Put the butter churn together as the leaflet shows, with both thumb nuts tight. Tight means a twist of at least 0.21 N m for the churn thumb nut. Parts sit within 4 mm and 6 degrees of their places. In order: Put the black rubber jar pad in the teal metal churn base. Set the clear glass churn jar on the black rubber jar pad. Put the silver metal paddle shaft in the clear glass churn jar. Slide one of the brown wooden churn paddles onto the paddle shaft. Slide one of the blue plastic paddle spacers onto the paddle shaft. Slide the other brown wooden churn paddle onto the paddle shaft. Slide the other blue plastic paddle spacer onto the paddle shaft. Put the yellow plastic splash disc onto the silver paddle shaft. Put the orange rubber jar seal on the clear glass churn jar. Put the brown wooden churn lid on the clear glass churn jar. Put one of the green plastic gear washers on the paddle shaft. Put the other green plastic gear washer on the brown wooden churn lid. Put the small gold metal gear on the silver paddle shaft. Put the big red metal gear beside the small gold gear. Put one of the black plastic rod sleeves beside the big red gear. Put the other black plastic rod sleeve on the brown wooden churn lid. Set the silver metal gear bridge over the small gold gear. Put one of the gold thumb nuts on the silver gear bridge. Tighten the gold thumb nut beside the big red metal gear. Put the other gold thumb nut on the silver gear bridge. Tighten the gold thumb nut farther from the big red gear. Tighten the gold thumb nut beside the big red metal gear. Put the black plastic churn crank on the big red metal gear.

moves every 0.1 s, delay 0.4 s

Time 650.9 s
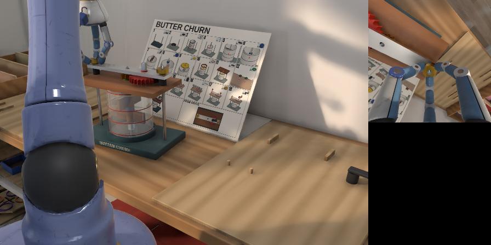C523 R443566514500600499413500549023t500480647i517510646m483510646e445510434

R500499500500513500500
R500499500500510501500
hold
R500500499500502500500m510491494
hold
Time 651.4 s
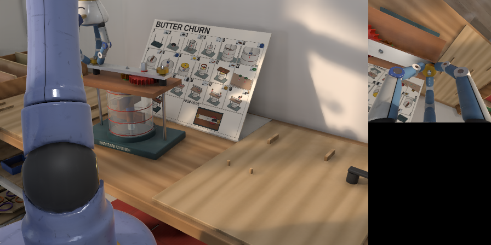C523 R443566514500600500422500563023t500480647i517510646m483510646e444510433

hold
R500499500500504500500
R500500500500508500500
R500500500500512500500i488490494
R500499500500514500500
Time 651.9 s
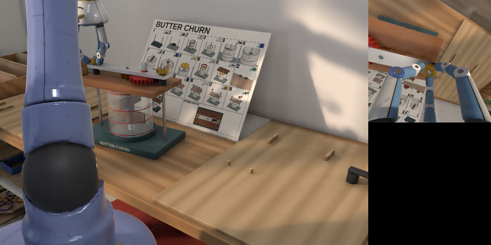C523 R443566514499600500429500570023t500480647i517510646m483510646e444510433

R500499500500513500500
R500500500500510500500
hold
hold
R500500499501505500500
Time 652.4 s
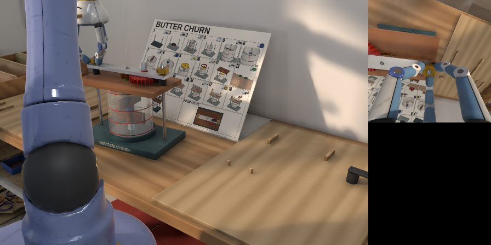C523 R443566514499600500441500581023t500480647i517510646m483510646e444510433

R500500499501509500500
R500499500500512500500
R500500500500514500500t500514493i486490492m512489493
R500500500500513500500t500515493i486489492m513488493
R500499499500510500500
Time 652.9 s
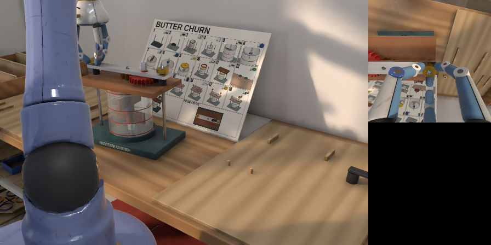C523 R443566514499600500451500587023t500480647i517510647m483510646e443510433

Rm513488492
R500500500500502500500t500512495i489490494m510490494
Rt500513494i488490493m511490493
Ri489490494m510490494
Rt500513494
